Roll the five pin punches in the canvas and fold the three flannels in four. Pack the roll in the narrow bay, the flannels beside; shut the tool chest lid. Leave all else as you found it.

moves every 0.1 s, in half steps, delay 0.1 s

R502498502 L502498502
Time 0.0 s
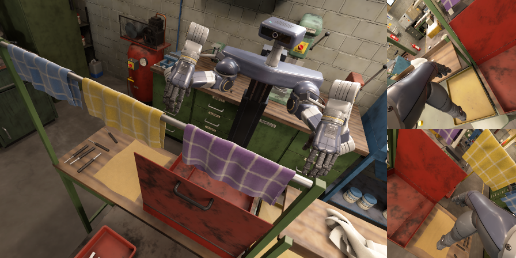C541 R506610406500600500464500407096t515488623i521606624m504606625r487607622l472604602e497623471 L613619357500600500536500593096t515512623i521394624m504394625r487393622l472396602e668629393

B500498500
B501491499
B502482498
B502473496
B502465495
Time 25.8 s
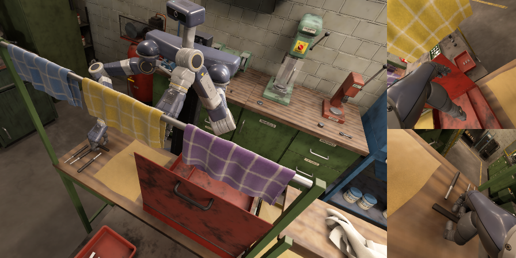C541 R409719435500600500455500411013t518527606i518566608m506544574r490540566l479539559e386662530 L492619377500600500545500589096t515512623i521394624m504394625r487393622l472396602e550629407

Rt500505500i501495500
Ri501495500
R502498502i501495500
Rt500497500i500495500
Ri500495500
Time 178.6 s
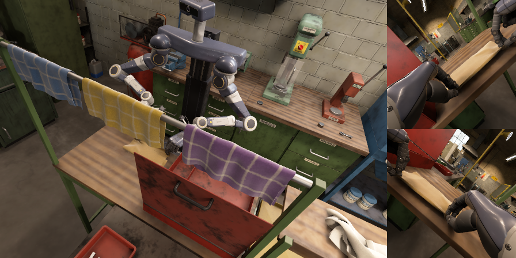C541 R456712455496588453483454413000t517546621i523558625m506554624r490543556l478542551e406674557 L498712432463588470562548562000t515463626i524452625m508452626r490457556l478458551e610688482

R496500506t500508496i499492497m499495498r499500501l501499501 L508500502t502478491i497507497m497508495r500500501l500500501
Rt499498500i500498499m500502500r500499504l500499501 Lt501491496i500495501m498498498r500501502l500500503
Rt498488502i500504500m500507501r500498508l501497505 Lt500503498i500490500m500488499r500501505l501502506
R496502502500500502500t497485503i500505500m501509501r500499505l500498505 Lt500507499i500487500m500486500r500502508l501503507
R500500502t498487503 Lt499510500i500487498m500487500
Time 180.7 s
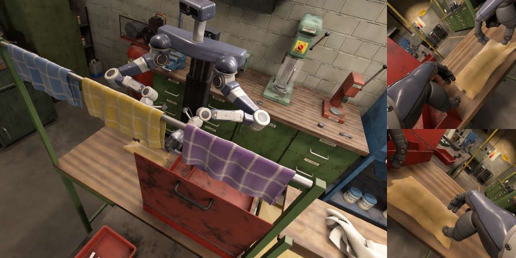C541 R459701443497599483468483407042t515518624i524576625m506576626r490540566l478539559e409665523 L504696427482597486575523562040t515481624i524426625m507425625r490460566l479461560e611652454

R510472454524510495500t500491500i500509500m500509500 L503458478511506484500t500510500i500490500m500491500
R509478466518508497500t500485500i500515500m500515500 L501470484510504488500m500493500
R503486482508504498500t500479500i499519500m500521499 L500482492506502494500
R500494496502502498500m500515499 L500492500
Rt500491500i500508500
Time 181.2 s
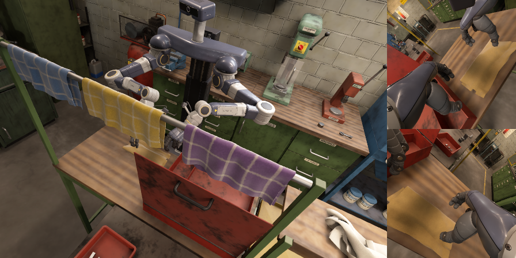C541 R462695434501600500461500408084t515497625i524596626m506597625r490540566l478539559e414659511 L504688422493600494580509560061t515491624i524415625m507415625r490460566l479461560e608640448

hold
R500500502
hold
hold
R500500504
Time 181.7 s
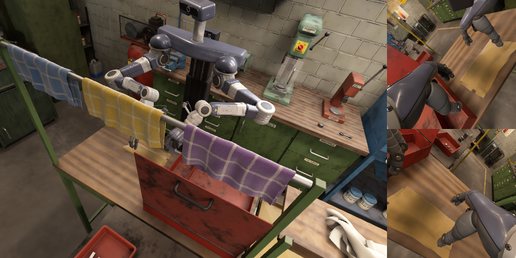C541 R462695434501600500461500408093t515493624i524601626m507601625r490540566l478539559e414659511 L504688422493600494580509560062t515492624i524415625m507415625r490460566l479461560e608641448

hold
hold
R498506512500496500500t500503500i500498500m500497500 L494510508502500498500t500499500i500502500m500502500e490498492
R495514526502490500500t500505501i500499500 L489524516504498496500t500495500i500504500m500504500e481502487
R493524538504484500500t501517503i499493502m500491501r500500498l501500499e479512537 L483536525504498494500i500505500m500505500
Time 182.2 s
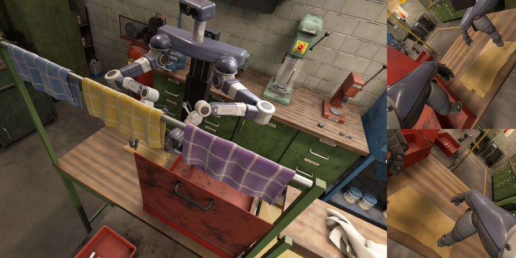C541 R462696435501600500463501407090t515494624i524600626m506599625r490540566l478539559e413661513 L504690423494600495580508560060t515491624i524416625m507415625r490460566l479461560e606641447

R492530548504480498500t501506500i500494500r500500501l501500500e476514547 L479546531506498492500t500494500i500502500m500502500
R492534554504478498500t500507499i500491499m500488500r500500501e476518555 L477552533508496490500t501483499i500508500m499507499r500500498l500500498
R492536554504478500500t500502498m500488499r500500501l500500501e478520555 L477554533508496492500t500496500i500505500m500505500r499500500l501500500
R494534554506480500500t500507499i500492499m500488500e480516555 L477552533506496492500t500497500i500505500m500505500r500500501l500500501
R496532550506480498500t500510500i500488500m500488500e484514553 L479552531506496492500t499501501i500504500m500504501r500500501l500500501
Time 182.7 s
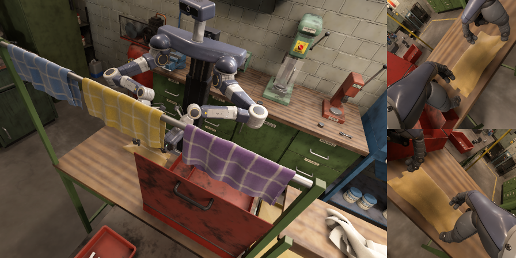C541 R460705449501600505481505402065t515506625i524590625m506583625r490540566l479539559e407665528 L498703431502600502578498563040t515479624i524424625m506424625r490460565l479461559e596647442

R497526534504486498500t500511500i500488500m500495500 L487538521504498494500t500498500i500502500m500501500
R497518518t500511500i500488500m500495500 L494524510t501486497i499507498m500506498r500500498l500500498
R500514506500498500500t500507499i500497500m500495499r500500499l500500499 L500516504t500496499i500503499m500503499r500500499l500500499
R502514502t501517496i499492498m500488497r500500497l500500497 L502512504t501489498i500506499m500507499r500500498l500500498
R500512502t500499500i500499500m500499500r499500500l500500501 L502512502t499507502i501497502m500499502r500500501l500500501
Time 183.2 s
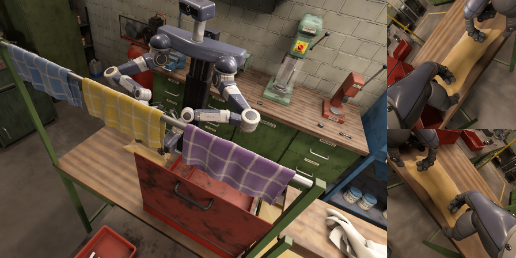C541 R459712455501600507490507401037t515521624i524574625m506572625r490540566l479539559e406668534 L496712435505600504577493564027t516472623i523431624m506429624r490460565l479461559e592651441

R500510504t501509498i500493499m500497499r500500499l501500500 L500512502i500497501
R502508506t499494502i501501501m500505502r500500502l500500502 L502508508
R506506510 L504504512t500504500
R509502514r500500501 L507502514
R507500518i500501500 L509500516
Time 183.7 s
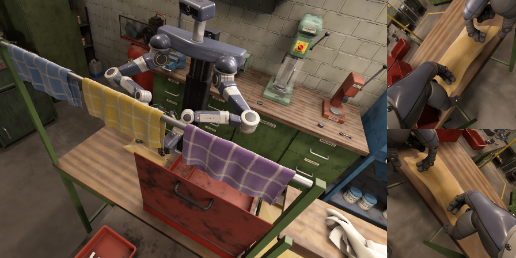C541 R460714456501600507489507401033t515523624i524571625m506571625r490540566l479539560e406670535 L497714436505600504577494564035t515478624i523428625m506428626r490460566l478461559e593653442

R507500518t500499500 L511500518m500499499
R509498518 L509500518
R511498518 L509498518
R511500518e498498502 L509498518
R509500518 L509498518
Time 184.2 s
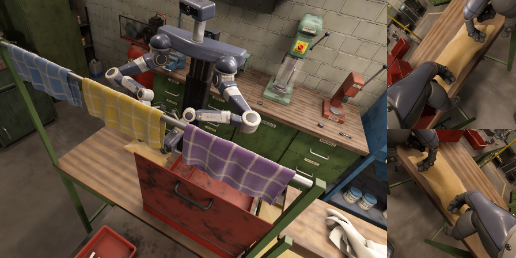C541 R462714461501600507489507401035t515522624i524572625m506572626r490540566l479539560e406670537 L499714441505600504577494564036t515479624i523428625m506428625r490460566l478461559e595654443

R509498518 L509498518
R509500518 L509500518
R509500518 L509500518e504496500
R509496518 L509498518
R509494516 L509496516
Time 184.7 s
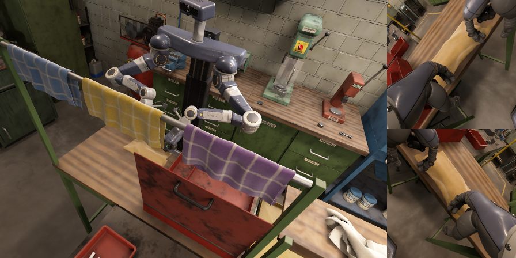C541 R464714465501600507489507401035t515522624i524572625m506572626r490540566l479539560e406671539 L501714445505600504577494564036t515479624i523428625m506427625r490460566l478461559e596654444

R509492516 L509492514
R507486514 L506486512
R502474506 L502472506
R500462498 L500462500
R498464496e493480484 L498464498
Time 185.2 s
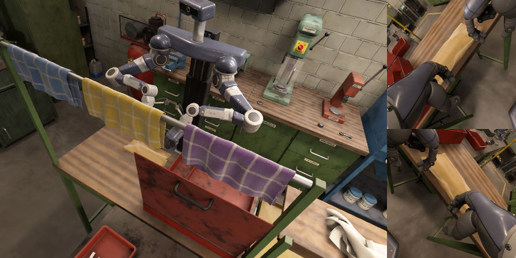C541 R465709467501600507489507401035t515522624i524572625m506572626r490540566l479539560e405670537 L503710447505600504577494564036t515479624i523428625m506427625r490460566l478461559e597651444

R500474498 L498474500
R500486500 L500486500
hold
hold
hold
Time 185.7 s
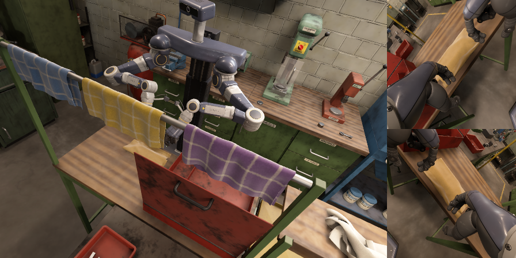C541 R465705467501600507489507401035t515522624i524572625m506572626r490540566l479539560e405668536 L502705447505600504577494564036t515479624i523428625m506427625r490460566l478461559e597649443

R486498499496494500500 L490498494500496500500t500503500i500497500m500497500
R470498495492486498500t500501500i500499500m500499500 L477498487498492500500t500505500i500495500m500495500
R456496490490478498500 L463496479498490502500t500508500i500491500m500492500e461500483
R445496486486470499500i499500500 L455494474496488504500t500504500i500496500m500497500e455500482
R439496484484468497500i500499500 L451492470496488504500t500510500i500490500m500491500
